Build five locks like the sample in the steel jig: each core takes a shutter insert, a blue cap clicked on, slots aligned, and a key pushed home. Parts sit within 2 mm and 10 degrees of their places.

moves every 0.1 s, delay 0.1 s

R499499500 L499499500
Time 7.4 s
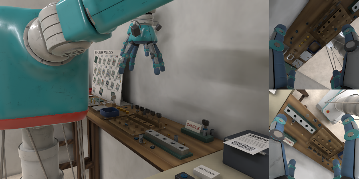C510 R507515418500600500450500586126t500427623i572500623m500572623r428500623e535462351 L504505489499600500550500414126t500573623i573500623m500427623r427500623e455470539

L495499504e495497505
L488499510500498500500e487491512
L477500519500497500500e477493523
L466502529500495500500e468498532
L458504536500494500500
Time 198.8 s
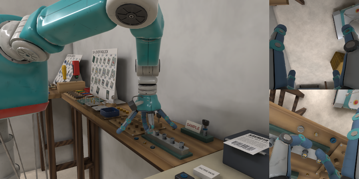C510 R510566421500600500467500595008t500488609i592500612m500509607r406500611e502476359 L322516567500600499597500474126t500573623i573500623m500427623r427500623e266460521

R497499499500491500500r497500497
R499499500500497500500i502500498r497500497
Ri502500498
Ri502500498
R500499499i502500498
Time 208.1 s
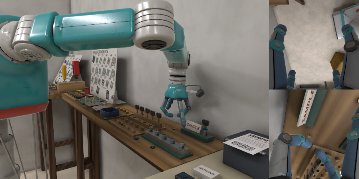C510 R538563452496600505402497483015t500485611i592500612m500514611r408500612e514489386 L322516567500600499597500474126t500573623i573500623m500427623r427500623e266460521

R499511504r496500496
R499503499
hold
R500499499i502500498
hold
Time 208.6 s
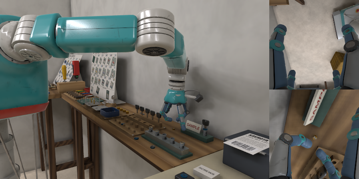C510 R538566453496600505402497481015t500486611i592500612m500514611r408500612e514491387 L322516567500600499597500474126t500573623i573500623m500427623r427500623e266460521

hold
R499503499499499499500i502500498
R499509499498498498500
R499515499496498497500
R499516499496498497500
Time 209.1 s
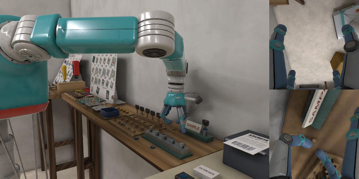C510 R538570452499600502402499479015t500486611i590500614m500514611r408500612e514493388 L322516567500600499597500474126t500573623i573500623m500427623r427500623e266460521

R499512500
R499506500
hold
R500499499
Rt500504500i507500494m500496500
Rt500505500m500495500
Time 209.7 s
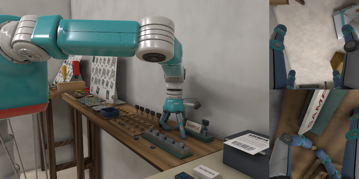C510 R538574452500600500402500478015t500486611i590500614m500514611r408500612e514495390 L322516567500600499597500474126t500573623i573500623m500427623r427500623e266460521

Rt500505500i506500495
Rt500505500m500495500
Rt500505500m500495500
Rt500500499m500499500
Rt500501498i499500501m500497497r498500498
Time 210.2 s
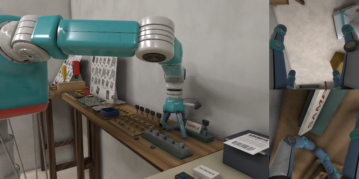C510 R538574452500600500402500478004t500492612i596500609m500509612r408500612e514495390 L322516567500600499597500474126t500573623i573500623m500427623r427500623e266460521

Ri497500502r499500499
Rt500503498i496500503m500496497r501500500
Rt500503499i496500503m500496498
Ri495500504
Rr499500500
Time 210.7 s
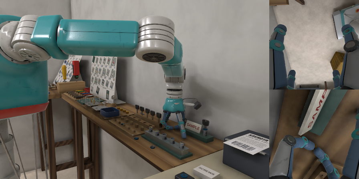C510 R538574452500600501402500478004t500492611i592500612m500509611r410500614e514495390 L322516567500600499597500474126t500573623i573500623m500427623r427500623e266460521

Ri495500503
hold
hold
R500496500r502500501
R500491500
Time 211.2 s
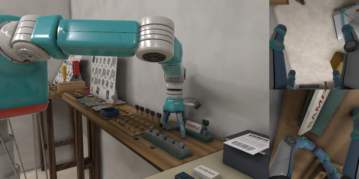C510 R538574452500600500402500478004t500492611i587500615m500509611r409500613e514495390 L322516567500600499597500474126t500573623i573500623m500427623r427500623e266460521

R499479498i499500501r503500502
R497469493500501500500r503500502
R491471477500504500500
R485480461500509500500e490477463
R485490461500521500500e489480466
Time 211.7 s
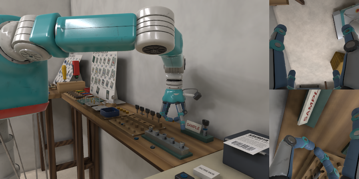C510 R536564446500600500402500482003t500492611i586500616m500509611r413500616e512486379 L322516567500600499597500474126t500573623i573500623m500427623r427500623e266460521

R488494469500531500500e489484472
R490497474500535500500
R490497474501537500500
R490497473501536500500
R489497473500536500500
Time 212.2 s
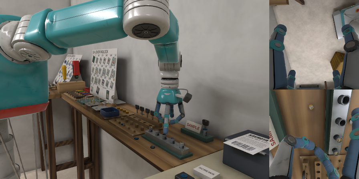C510 R529562429501600501408500540003t500492611i586500616m500509611r413500616e506479366 L322516567499600499597500474126t500573623i573500623m500427623r427500623e266460521

R490498475500536500500
R490498476500535500500
R492499481500525500500
R495500487500514500500
R498500494500506501500
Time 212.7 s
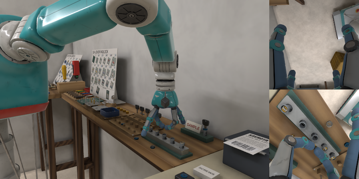C510 R525562418501600500443500582003t500492611i586500616m500509611r413500616e501474358 L322516567500600499597500474126t500573623i573500623m500427623r427500623e266460521

hold
R500499500500500500500
hold
hold
hold
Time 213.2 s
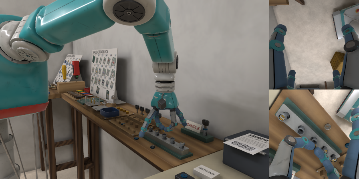C510 R524562417500600500446500584003t500492611i586500616m500509611r413500616e500474358 L322516567500600499597500474126t500573623i573500623m500427623r427500623e266460521

R500501498497500504500
R500503498494500508500
R501503499495500509500
R500502500
R499502500499500501500
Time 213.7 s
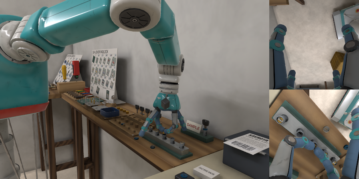C510 R524564416490599494446499584003t500492611i586500616m500509611r413500616e503477361 L322516567500600499597500474126t500573623i573500623m500427623r427500623e266460521

R500501500
R501501501
hold
R499500500
R499501500
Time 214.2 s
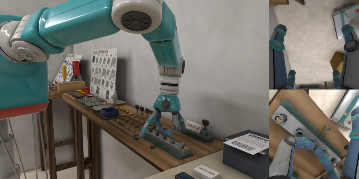C510 R524565417491599494446500584003t500492611i586500616m500509611r413500616e504478362 L322516567500600499597500474126t500573623i573500623m500427623r427500623e266460521

hold
R500501499
R500501499
hold
hold
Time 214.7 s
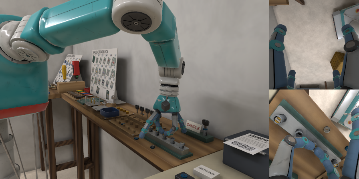C510 R524565417491599494446500584003t500492611i586500616m500509611r413500616e504478362 L322516567500600499597500474126t500573623i573500623m500427623r427500623e266460521

hold
Rt500502499m500497498
Rt500501500m500499500
Rt500499500m500501500
Rt500497500m500503500
Rt500495500m500504500
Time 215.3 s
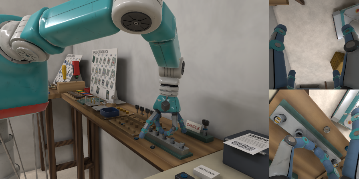C510 R524565417491599494446500584004t500492611i586500616m500509611r413500616e504478362 L322516567500600499597500474126t500573623i573500623m500427623r427500623e266460521

Rt500492501i502500499m500508501r498500499
Rt500487501i506500496m500512501r494500496
Rt500491500i507500495r493500495
Rt500496500i507500495r494500495
Ri505500496m500501500r496500496
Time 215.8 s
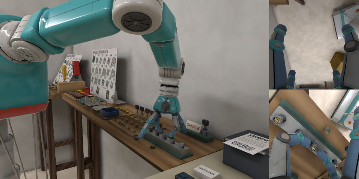C510 R524566417490599494446500584027t500479611i592500612m500520611r408500612e504478362 L322516567500600499597500474126t500573623i573500623m500427623r427500623e266460521

R500497500i503500497r497500497
R500495500
R500495500i501500499
Rr499500499
hold
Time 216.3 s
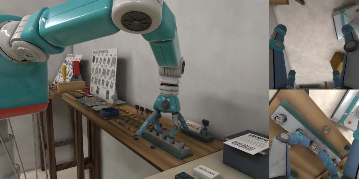C510 R524565417491599494446500584027t500480611i596500608m500520611r404500609e504478362 L322516567500600499597500474126t500573623i573500623m500427623r427500623e266460521

R500498499
hold
R500497500
R500494500
R502492500500504500500
R505492501498513500500
R508494501497523499500t500505500m500495500
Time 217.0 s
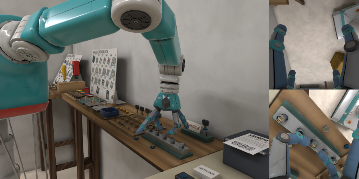C510 R525563417490599494450500587026t500480611i596500608m500520611r404500608e504478362 L322516567500600499597500474126t500573623i573500623m500427623r427500623e266460521

R510498502496530499500
R511500502495534499500t500501499m500498499
R511501502495535499500t500505496i498500502m500492495r501500501
R511501501495534498500t500501499i499500500m500497499r500500501e505502509
R511502501495534498500t500505497i497500502m500492496r502500502
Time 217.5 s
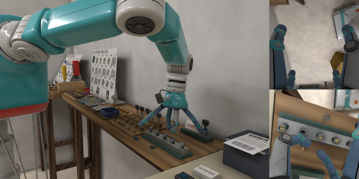C510 R531563418487599492506509599015t500485609i596500609m500514609r404500609e506480366 L322516567500600499597500474126t500573623i573500623m500427623r427500623e266460521

R511502502494534498500t500507496i496500504m500489493r504500504
R511502501494534498500t500499502i502500498m500502502r499500500
R511502501494534497500i503500497
R511502501494534497500i505500496m500508506
R510502501494534498500
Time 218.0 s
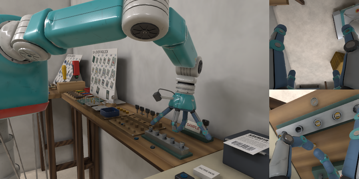C510 R537565419485598490564517575012t500486610i594500610m500512609r405500610e509483370 L322516567500600499597500474126t500573623i573500623m500427623r427500623e266460521

R511501502494533498500
R510501501494530498500
R507500501496522498500
R504500500497514498500
R501499500499506499500
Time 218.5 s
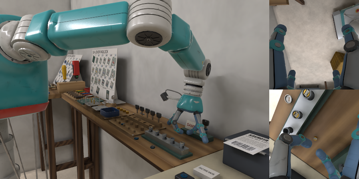C510 R542566419482598489593520532015t500485611i597500608m500514611r405500610e510485374 L322516567500600499597500474126t500573623i573500623m500427623r427500623e266460521

hold
hold
R499504499500501500500
R498510499499503499500
R497515499499504499500e501503503
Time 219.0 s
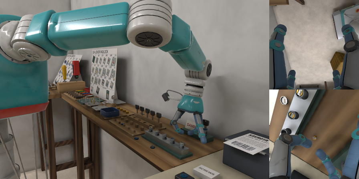C510 R542568419482598489594520528015t500485611i597500608m500514611r405500610e510486374 L322516567500600499597500474126t500573623i573500623m500427623r427500623e266460521

R496516498499504499500e502502505
R497511499e501503502
R498506499
hold
hold
